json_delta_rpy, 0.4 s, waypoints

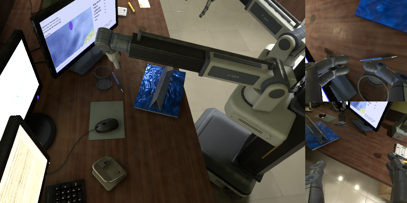R 602 -146 235, 39 75 -54, 92 -33 20, 126, tips 0 -75 146, 12 74 147, -12 74 147. L 684 405 145, 17 -47 -87, -69 57 -44, 27, tips 0 23 129, 12 -21 131, -12 -21 131. Camera 110 1001 919, 30 -52 -80, -79 -60 10

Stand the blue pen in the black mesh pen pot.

{"right": {"position": {"x": -0.2, "y": 0.0, "z": 0.0}}, "left": {"position": {"x": -26.4, "y": 16.3, "z": -30.7}, "rotation": {"roll": 12.5, "pitch": -0.5, "yaw": -23.4}, "grip": 0.25, "thumb": {"thumb_x": 0.0, "thumb_y": 2.6, "thumb_z": 0.0}, "index": {"index_x": 0.0, "index_y": -2.4, "index_z": -0.1}, "middle": {"middle_x": 0.0, "middle_y": -2.8, "middle_z": 0.0}}}
